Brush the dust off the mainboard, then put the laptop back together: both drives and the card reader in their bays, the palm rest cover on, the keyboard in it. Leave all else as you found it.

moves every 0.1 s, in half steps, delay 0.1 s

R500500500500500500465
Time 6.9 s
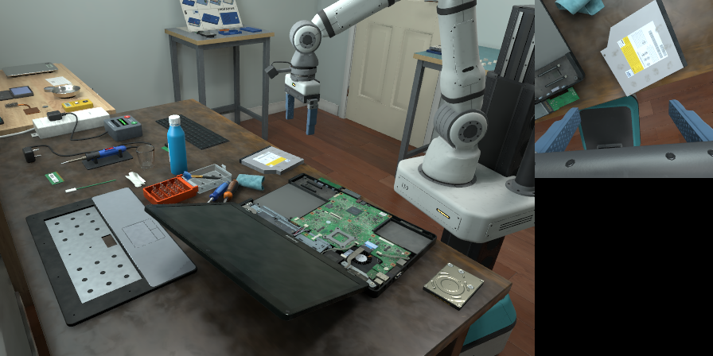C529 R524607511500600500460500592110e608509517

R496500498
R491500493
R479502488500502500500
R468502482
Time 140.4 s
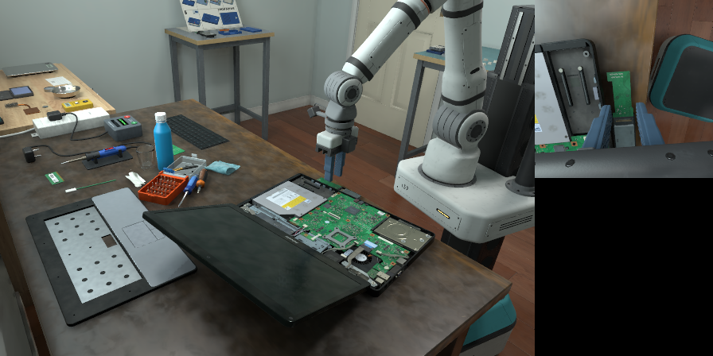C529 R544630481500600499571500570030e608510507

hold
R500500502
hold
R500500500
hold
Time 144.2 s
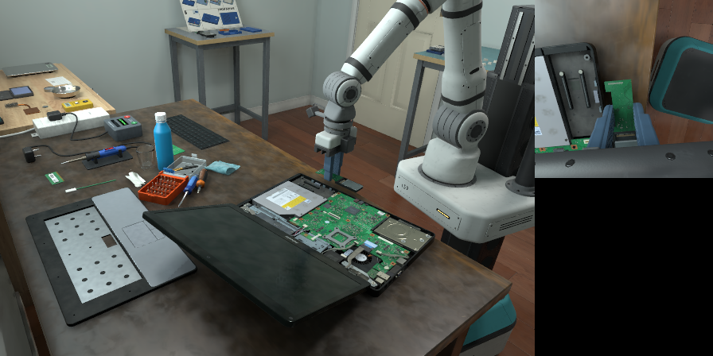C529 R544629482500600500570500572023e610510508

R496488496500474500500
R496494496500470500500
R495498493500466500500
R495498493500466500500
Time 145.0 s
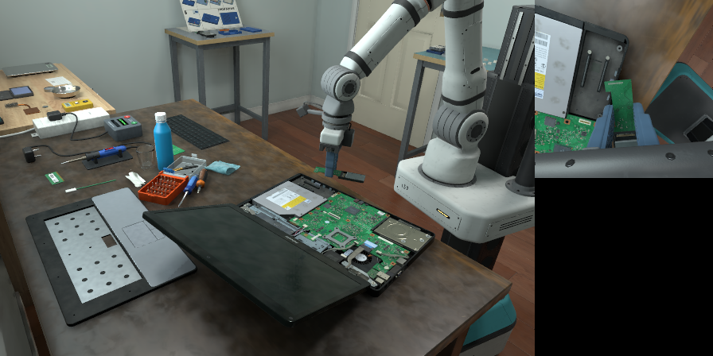C529 R542626480500600500529500596023e609510507

R495496493500466500500
R495496493500466500500
R494496495500464500500
R496496496500464500500
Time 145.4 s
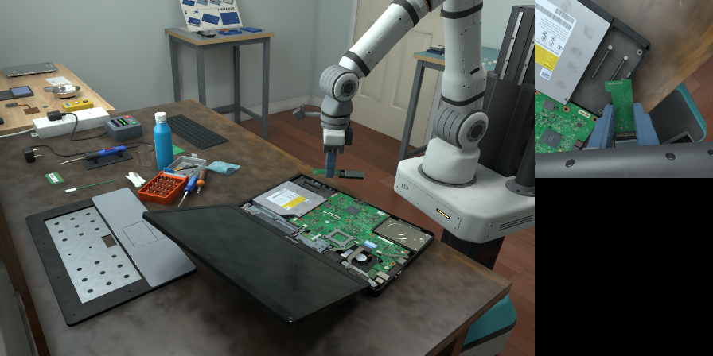C529 R541626478500600500504500600023e609510507

R497498494500466500500
R495498493500466500500
R495498493500464500500
R495498493500464500500
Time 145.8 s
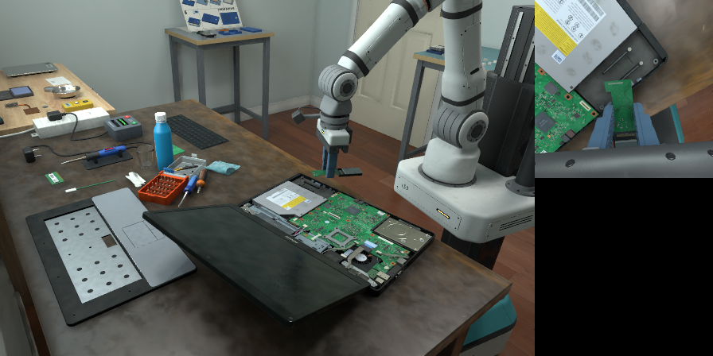C529 R540625477500600501477499597023e608510506

R494496495500466500500
R494496495500466500500
R496498496500466500500
R497500494500466498500
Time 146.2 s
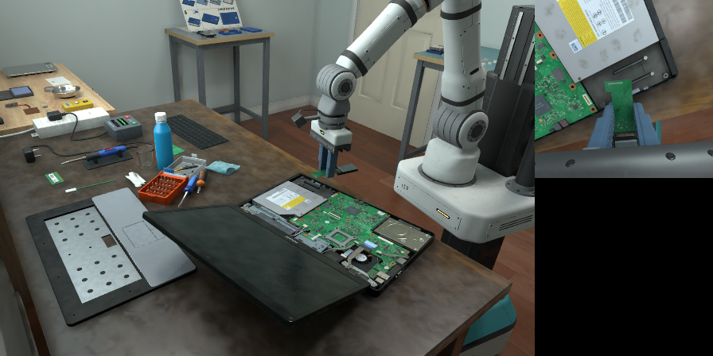C529 R539625476500600500452499588023e607511506

R495500493500464498500
R495498493500464500500
R496498496500466500500
R496500496500466500500
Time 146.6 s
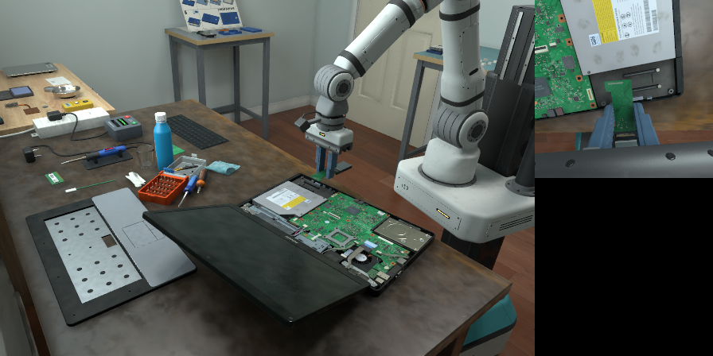C529 R538624474500600501430500572023e606511505

R496502496500466500500
R498500496500466500500
R498500496500464500500
R498502496500464500500
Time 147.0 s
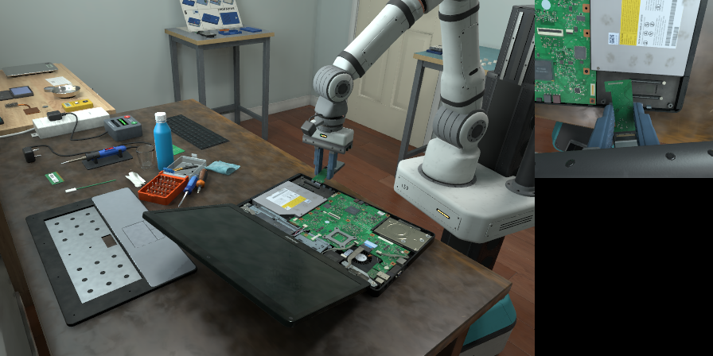C529 R537625474500600501414500551023e605511504

R498502496500466500500
R498500496498466500500
R498500496500464500500
R498500498500464500500
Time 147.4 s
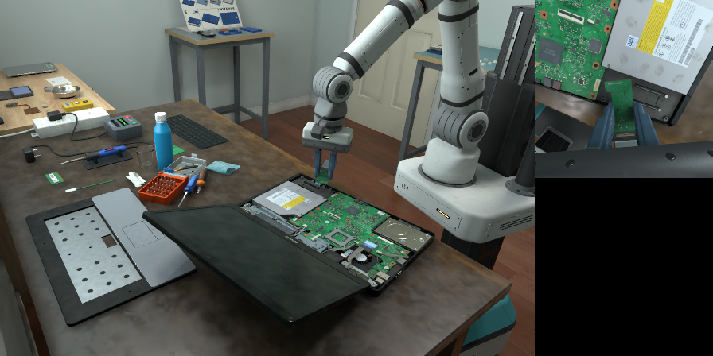C529 R537625473500600500404500527023e605512504

R498500496500466500500
R498500496500466500500
R498500496500466500500
R498500496500466500500
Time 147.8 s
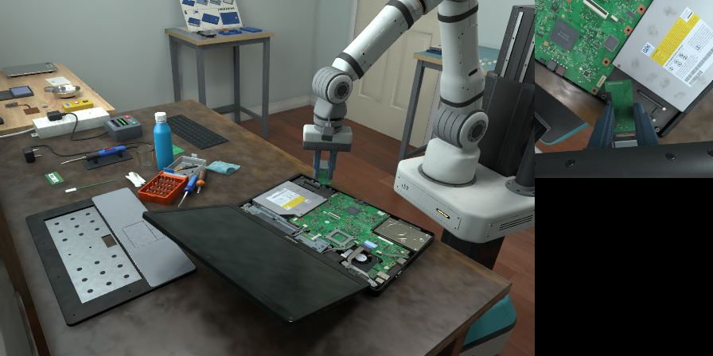C529 R536625472500600501400500500023e604512504

R498502496500466500500
R498502496500464500500
R498500496500464500500
R498498496500466500500
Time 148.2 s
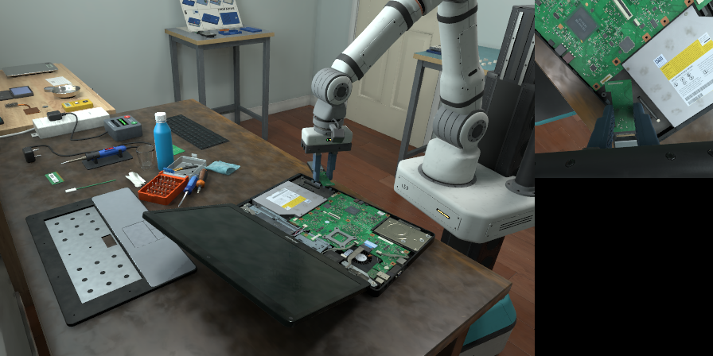C529 R536626471500600500404500474023e604512503

R496500496500466500500
R496502498500464500500
R498502496500464500500
R498500496500466500500
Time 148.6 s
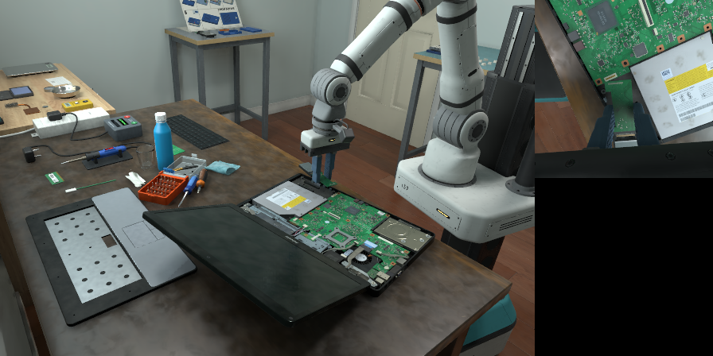C529 R535626470500600501414500449023e603513502

R498502496500470500500
R498506498500472500500
R498510498500478500500
R498512500500486500500
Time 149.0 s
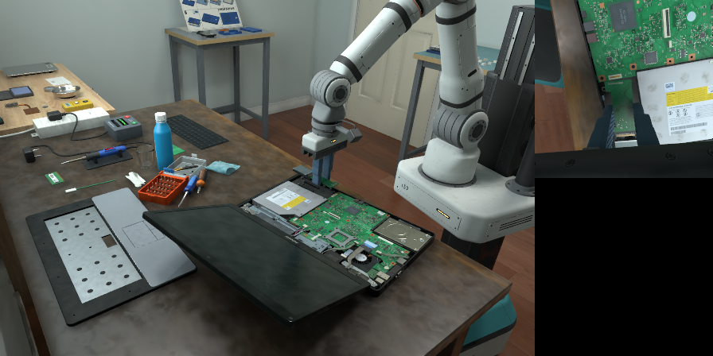C529 R535627469500600501428500431023e602513502

R500514500
R500516500500498500500
R500512500
R500506500
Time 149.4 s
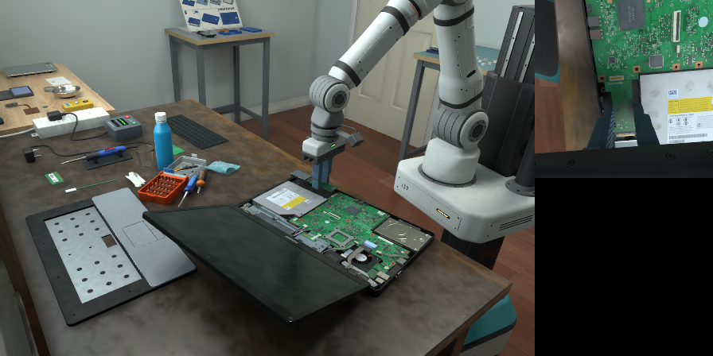C529 R535630469500600501431501428023e600514501

hold
hold
R502502500
R502504500
R502506500500502500500
